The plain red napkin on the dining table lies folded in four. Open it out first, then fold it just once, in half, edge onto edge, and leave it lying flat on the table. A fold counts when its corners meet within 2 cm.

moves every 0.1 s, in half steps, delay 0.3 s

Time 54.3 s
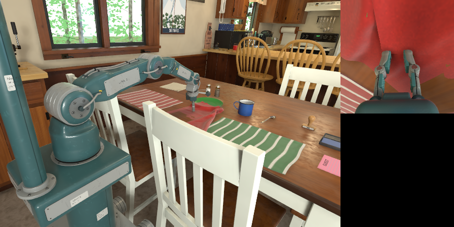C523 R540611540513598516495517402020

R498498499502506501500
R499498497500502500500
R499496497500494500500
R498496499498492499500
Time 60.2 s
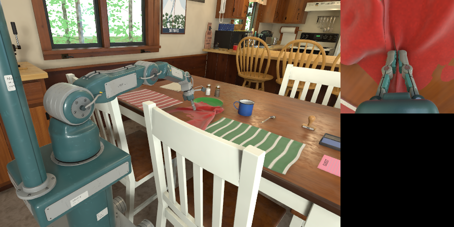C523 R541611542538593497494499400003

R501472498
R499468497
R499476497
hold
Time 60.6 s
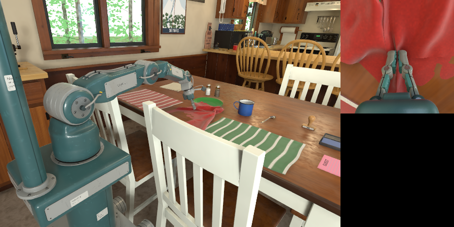C523 R541609542537593497493499400003

hold
hold
hold
R498508499
R498518499
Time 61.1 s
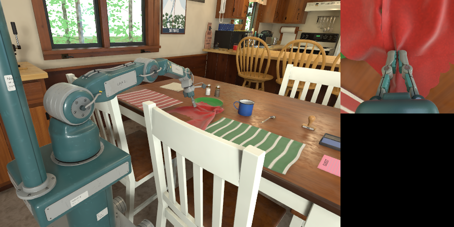C523 R541606542537593497492500400003

R499518497
R499510497503502499521
R499504497503504499500
R499498497502506501500
R499496497500500500500
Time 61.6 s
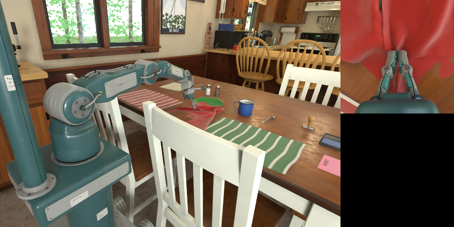C523 R541609542537593497493499400003

R499492497498496499500
R499476497498496499500
R500460489500498504497
R505458461502498529500
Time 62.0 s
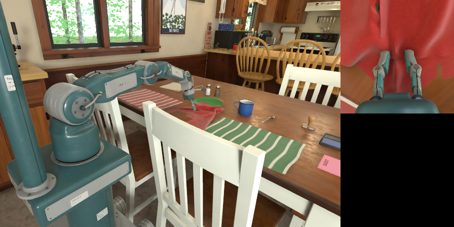C523 R541610542537593497490501401024

R508470435504498551500
R508480435504498551500
R507486449504498540500
R503494471502500522500
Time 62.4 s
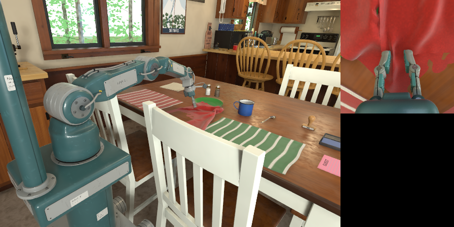C523 R541604539529596497493500400021

hold
R496496499499500502500
hold
R497498497
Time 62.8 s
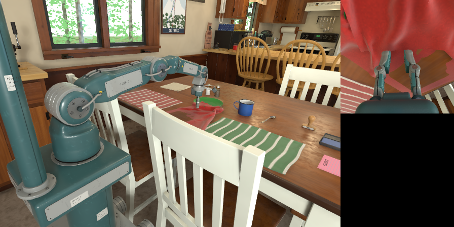C523 R543601528501600500494500400021

hold
hold
R490510503
R482524508500502500500
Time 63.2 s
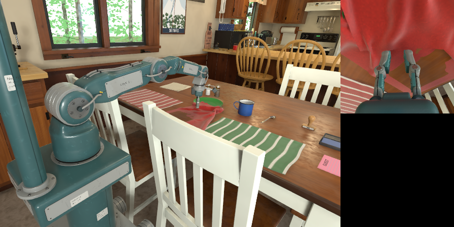C523 R543601528500600500494500400021

R479530509
R482528508500502500500
R487522506
R493516502
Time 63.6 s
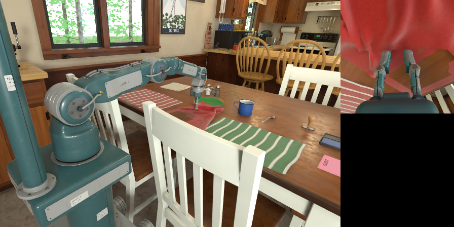C523 R541604529500600500493500400021

R496512499
R497512497
hold
R499500497500500500497
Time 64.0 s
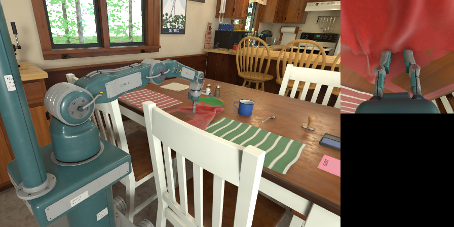C523 R539610531500600500492500400021

hold
hold
hold
hold
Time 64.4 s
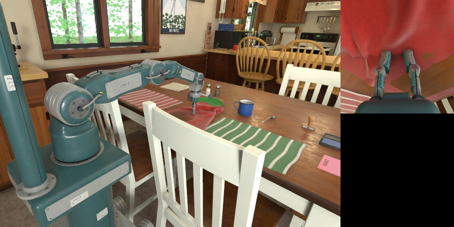C523 R539612531500600500492500400021

R499500497500504500491
R499498497500506500491
R499498497500502500495
R497498497500494500500
R497498497500492500500
